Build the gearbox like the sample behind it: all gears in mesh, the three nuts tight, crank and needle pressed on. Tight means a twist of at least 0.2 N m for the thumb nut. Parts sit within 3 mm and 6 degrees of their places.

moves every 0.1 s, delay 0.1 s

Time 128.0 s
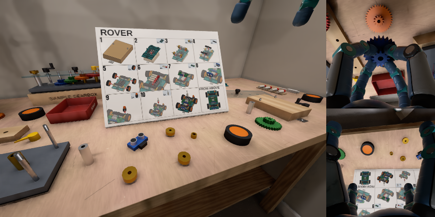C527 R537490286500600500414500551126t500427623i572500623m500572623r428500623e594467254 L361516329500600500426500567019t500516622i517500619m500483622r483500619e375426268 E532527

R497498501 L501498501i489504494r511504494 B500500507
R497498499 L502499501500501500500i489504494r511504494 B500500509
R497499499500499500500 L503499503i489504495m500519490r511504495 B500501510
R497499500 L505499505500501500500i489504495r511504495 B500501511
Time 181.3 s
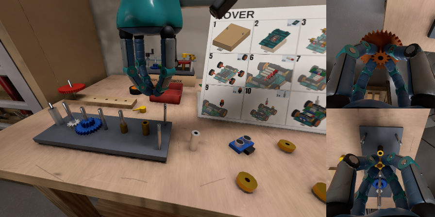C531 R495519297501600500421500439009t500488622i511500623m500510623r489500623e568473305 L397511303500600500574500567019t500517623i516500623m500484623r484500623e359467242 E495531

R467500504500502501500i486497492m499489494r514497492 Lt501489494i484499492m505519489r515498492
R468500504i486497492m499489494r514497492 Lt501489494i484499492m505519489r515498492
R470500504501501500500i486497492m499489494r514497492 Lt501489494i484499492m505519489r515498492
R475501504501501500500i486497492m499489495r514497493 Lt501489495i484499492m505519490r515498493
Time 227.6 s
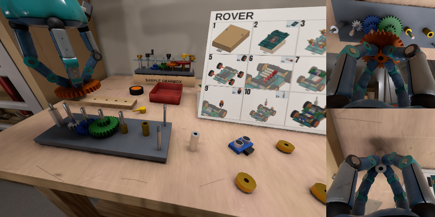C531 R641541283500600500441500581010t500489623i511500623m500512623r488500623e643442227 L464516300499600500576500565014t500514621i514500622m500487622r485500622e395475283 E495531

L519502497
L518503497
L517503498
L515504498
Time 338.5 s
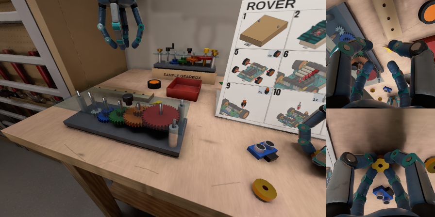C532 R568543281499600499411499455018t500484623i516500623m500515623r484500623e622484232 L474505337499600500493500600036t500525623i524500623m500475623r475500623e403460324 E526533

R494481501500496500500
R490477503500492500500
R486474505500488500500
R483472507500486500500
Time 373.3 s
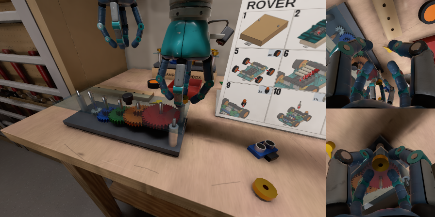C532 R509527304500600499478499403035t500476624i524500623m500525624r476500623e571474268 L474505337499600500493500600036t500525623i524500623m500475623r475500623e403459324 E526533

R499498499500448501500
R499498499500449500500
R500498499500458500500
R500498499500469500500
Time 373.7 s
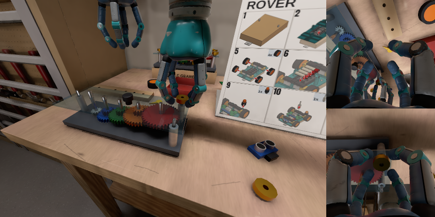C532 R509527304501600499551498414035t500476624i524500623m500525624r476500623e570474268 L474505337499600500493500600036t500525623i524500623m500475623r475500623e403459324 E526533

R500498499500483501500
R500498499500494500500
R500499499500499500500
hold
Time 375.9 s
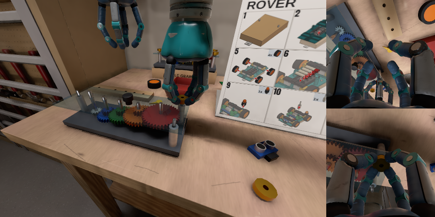C532 R509528304500600498563499422018t500484623i517500623m500516623r485500623e571473268 L474505337499600500493500600036t500525623i524500623m500475623r475500623e403459323 E526533

R500499499500544500500i479500489m500478487r520500488
R501498498500547499500t500517490i477500486m500476485r522500486
R501498498500548499500
R501499498500549499500t500517491i477500487
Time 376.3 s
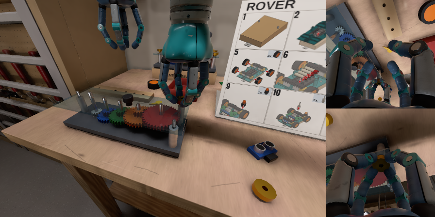C532 R509528304500600498507498400018t500484623i517500623m500516623r485500622e571475268 L474505337499600500493500600036t500525623i524500623m500475623r475500623e403460323 E526533

R501498498500549499500
R501498498500548499500e500499500
R501498498500548499500
R501498498500549499500
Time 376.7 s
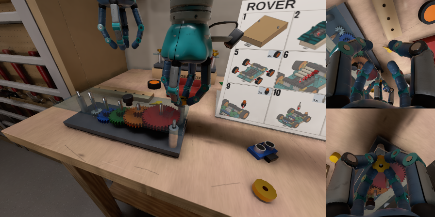C532 R509528304500600499439499421018t500484623i517500623m500516623r485500622e571476267 L474505337499600500493500600036t500525623i524500623m500475623r475500623e403460323 E526533

R500498498500549499500
R500497498500548499500
R500497498500548499500
R500497498500549499500
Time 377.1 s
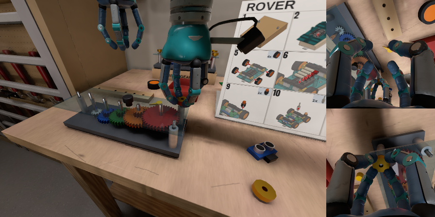C532 R509528305500600499402500482018t500484623i517500623m500516623r485500622e571477267 L474505337499600500493500600036t500525623i524500623m500475623r475500623e403460323 E526533

R499497497500549500500e501501500
R499497497501548500500
R499497497500548499500
R499498498500548499500
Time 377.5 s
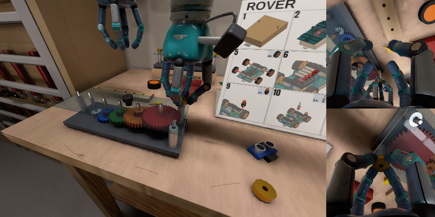C532 R509528305500600499415501552018t500484623i517500623m500516623r485500622e571478267 L474505337499600500493500600036t500525623i524500623m500475623r475500623e403460323 E526533

R498498498500548499500
R498498498500549500500
R498498498501548500500e500503500
R498497498501548499500e500502500
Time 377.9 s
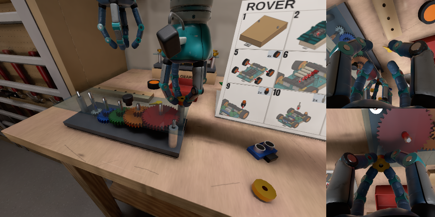C533 R511530305501600499471502596018t500484623i517500623m500516623r485500622e572482267 L476506337499600500492500600036t500525623i524500623m500475623r475500623e405461323 E526533

R498497498500548500500e499504500
R498498498500549500500e499505499
R498498498500549500500
R498497499500548499500
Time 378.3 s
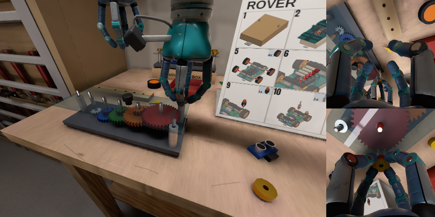C532 R509528304501600499543501590018t500484623i517500623m500516623r485500622e570481267 L474504337499600500493500600036t500525623i524500623m500475623r475500623e403459323 E526533

R498497499501548499500
R499497499501549499500
R499497499501547500500
R499497499500539500500
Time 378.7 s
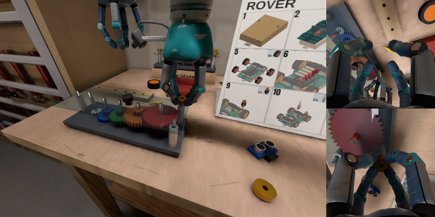C533 R511529304501600499592500539018t500484623i517500623m500516623r485500622e571486267 L476506337499600500492500600036t500525623i524500623m500475623r475500623e405461323 E526533

R499496499500529500500e499500500
R499496499500517499500
hold
hold
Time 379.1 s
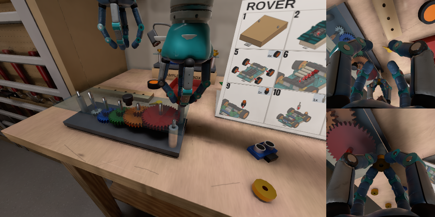C532 R509528304501600498600499495018t500484623i517500623m500516623r485500622e569486266 L474505337499600500493500600036t500525623i524500623m500475623r475500623e403460323 E526533

Rt500513493i483499491m499482490r518499490
Rt500505498i494500497m500493497r506500497
Rt500499500i501500500m500501500r499500500
Rt500498500i502500500m500502500r498500500
Rt500497500i503500500m500503500r497500500
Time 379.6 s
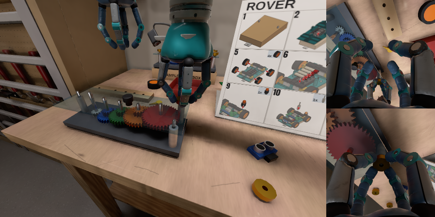C532 R509528304501600498600499495022t500483624i519500623m500518624r483500623e569486266 L474505337499600500493500600036t500525623i524500623m500475623r475500623e403460323 E526533

R500498499t500496500i503500500m500503500r496500500
Rt500494500i505500500m500505500r494500500
Ri503500500
Ri502500500r496500500
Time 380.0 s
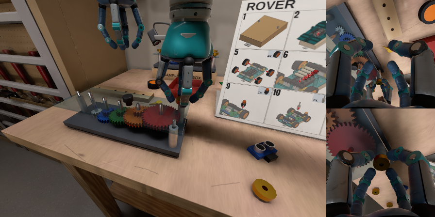C532 R509528304501600498600499495031t500477623i523500623m500522623r479500623e569486266 L474505337499600500493500600036t500525623i524500623m500475623r475500623e403460324 E526533

hold
hold
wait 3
R500498500500498500500
R500498499500488500500
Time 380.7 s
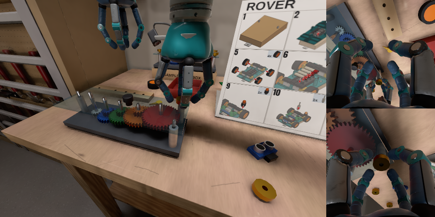C532 R509528304501600498600499495035t500476623i524500623m500524624r476500623e569486266 L474505337499600500493500600036t500525623i524500623m500475623r475500623e403460324 E526533

R499498499500476501500
R499498499500463501500
R500498500500454501500
R500498500500450501500
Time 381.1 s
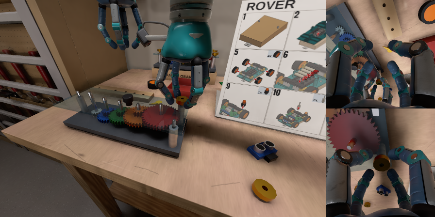C532 R509528304501600498593500537035t500476623i524500623m500524624r476500623e569485266 L474505337499600500493500600036t500525623i524500623m500475623r475500623e403460324 E526533

R500499500500449500500
R499499500500449500500
R499498499500448501500
R500498499500448501500e503492501
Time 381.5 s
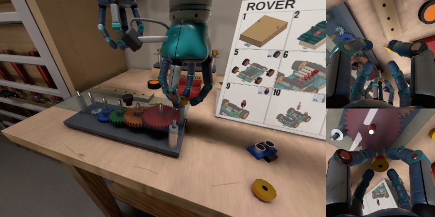C532 R509528305501600499541501591035t500476623i524500623m500524624r476500623e569482267 L474505337499600500493500600036t500525623i524500623m500475623r475500623e403460324 E526533

R500498499500448501500e502491501
R499498499499449501500
R500498499499449500500
R500499499500448500500
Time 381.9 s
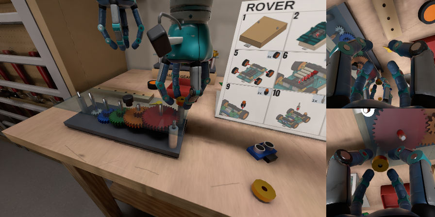C532 R509528304500600498465502594035t500476623i524500623m500524624r476500623e570480267 L474505337500600500493500600036t500525623i524500623m500475623r475500623e403460324 E526533

R499499500500448501500
R499498499500449501500
R500497499500449501500
R500498499500448500500
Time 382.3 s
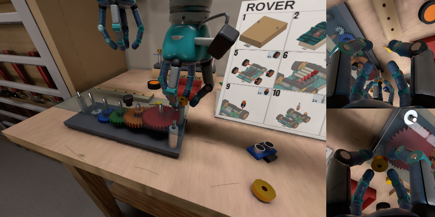C532 R509528304500600499410501543035t500476623i524500623m500524624r476500623e570479267 L474506337499600500493500600036t500525623i524500623m500475623r475500623e403460324 E526533

R500499499500448500500
R500498499500449501500
R500498499500449501500
R499498499500448501500e500494501
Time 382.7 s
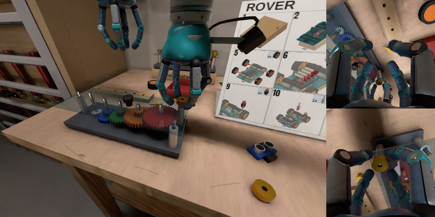C532 R509528304500600499405500468035t500476623i524500623m500524624r476500623e571477267 L474505337499600500493500600036t500525623i524500623m500475623r475500623e403460324 E526533

R499498499500448500500e500493501
R500498500500449500500
R500498499499449501500
R500498499500449501500
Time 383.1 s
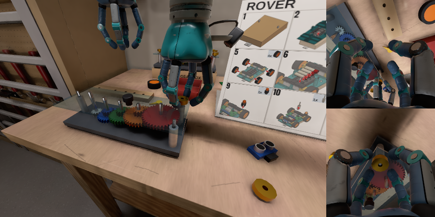C532 R509528304500600499455499411035t500476623i524500623m500524624r476500623e571475268 L474505337499600500493500600036t500525623i524500623m500475623r475500623e403460324 E526533

R500498500500448501500
R500498500500448500500
R500498499500450500500
R499499499500458501500
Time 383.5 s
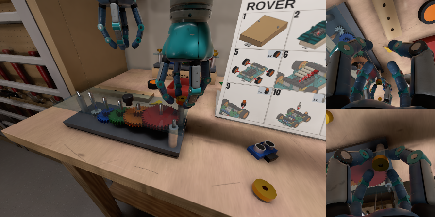C532 R509528304501600498531498405035t500476623i524500623m500524624r476500623e571474268 L474505337499600500493500600036t500525623i524500623m500475623r475500623e403460324 E526533

R499499499500469501500
R500498499500483500500
R500498499
hold
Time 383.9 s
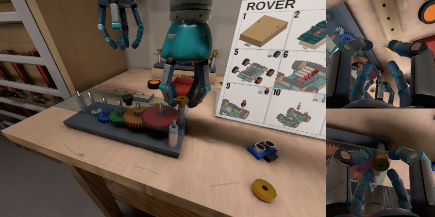C532 R509528304500600498564498423035t500476623i524500623m500524624r476500623e571474268 L474505337499600500493500600036t500525623i524500623m500475623r475500623e403460324 E526533

hold
R499498500500500500500t500506500i495500500m500494500r505500500
hold
Rt500506500i495500500m500494500
Rt500506500i494500500m500494499r505500500
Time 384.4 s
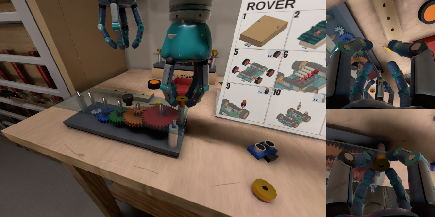C532 R509528304501600498564498423025t500481623i520500623m500520624r480500623e570474268 L474505337499600500493500600036t500525623i524500623m500475623r475500623e403460324 E526533

Rt500506500i495500500m500494499r505500500
Rt500501499i499500499m500499499r505500500
Rt500500499r505500500
Rt500510495i486500493m500486493r511500494
Rt500519491i475500487m500475486r521500487
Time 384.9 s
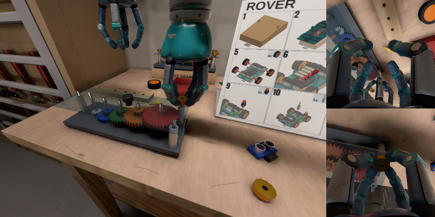C532 R509528304500600498564498423020t500484623i518500623m500518623r484500624e570474268 L474505337499600500493500600036t500525623i524500623m500475623r475500623e403460324 E526533

Ri475500486m500475486r521500486
Rt500517491i476500487r521500487
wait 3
R499498499500505500500
R499498499500513500500e500497500
R499498499500523500500
